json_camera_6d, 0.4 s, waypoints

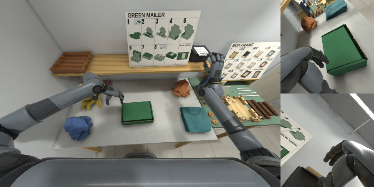R 437 -221 605, 1 -80 60, 0 -60 -80, 40, tips 17 19 124, 26 74 125, 6 75 125, -15 75 121. L -177 59 649, -15 68 72, -92 17 -34, 75, tips 17 -1 124, 28 -92 125, 6 -92 124, -17 -92 121. Base. Head 0 53. Camera 714, 0 -60 -80
{"right": {"position": [0.437, -0.221, 0.605], "rotation": [-1.000, -0.004, 0.004, -0.001, -0.605, -0.796], "gripper": 0.040, "thumb": [0.017, 0.019, 0.124], "index": [0.026, 0.074, 0.125], "middle": [0.006, 0.075, 0.125], "ring": [-0.015, 0.075, 0.121]}, "left": {"position": [-0.177, 0.059, 0.649], "rotation": [0.352, 0.716, -0.603, -0.925, 0.166, -0.342], "gripper": 0.075, "thumb": [0.017, -0.001, 0.124], "index": [0.028, -0.092, 0.125], "middle": [0.006, -0.092, 0.124], "ring": [-0.017, -0.092, 0.121]}, "base": [0.000, 0.000, 0.000], "head": [0.000, 0.926]}

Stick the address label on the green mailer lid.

{"right": {"position": [0.436, -0.240, 0.618], "rotation": [-1.000, -0.003, 0.004, -0.001, -0.605, -0.796], "gripper": 0.040, "thumb": [0.017, 0.018, 0.124], "index": [0.026, 0.075, 0.125], "middle": [0.006, 0.075, 0.125], "ring": [-0.015, 0.075, 0.121]}, "left": {"position": [-0.179, 0.060, 0.650], "rotation": [0.351, 0.716, -0.603, -0.925, 0.166, -0.342], "gripper": 0.074, "thumb": [0.017, -0.001, 0.124], "index": [0.027, -0.092, 0.125], "middle": [0.006, -0.091, 0.124], "ring": [-0.016, -0.091, 0.121]}, "base": [0.000, 0.000, 0.000], "head": [0.000, 0.926]}
